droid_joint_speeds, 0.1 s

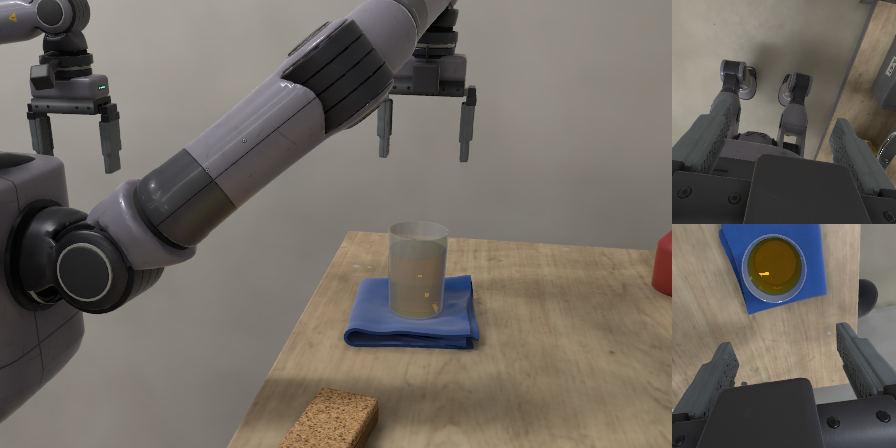R joints -7 129 11 69 -53 105 -11, 358 -544 222, -1 1 -100, 0 100 1, 94. L joints 128 -1 -88 79 -53 98 -97, 338 -51 187, 0 0 -100, 0 -100 0, 94. Torso joints 261. Camera -564 -612 426, 93 19 -32, 20 -98 0

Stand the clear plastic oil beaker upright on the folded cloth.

[-0.03, 0.02, 0.01, -0.04, 0.02, 0.01, -0.02, 0.00, 0.00, 0.00, 0.00, 0.00, 0.00, 0.00, 0.00, 0.00, 0.000]
